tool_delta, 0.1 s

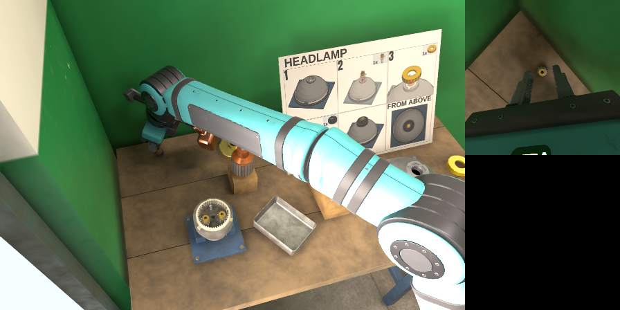R -203 756 623, -27 95 18, 26 -11 96, 36. Camera 813, 0 80 61, 100 1 0

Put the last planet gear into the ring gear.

R499499504
